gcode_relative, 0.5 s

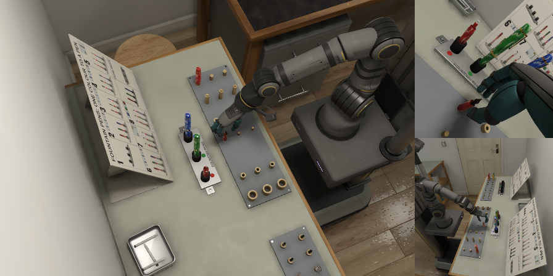R 455 -48 924, 0 1 -100, 100 0 0, 28, tips 13 19 104, 18 59 106, 3 60 105. Base. Camera 776 476 2148, -19 -39 -90, -92 38 3

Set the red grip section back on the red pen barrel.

G91 G1 X-0.1 Y1.2 Z-22.9 A0.0 B0.0 C0.0 S27.7
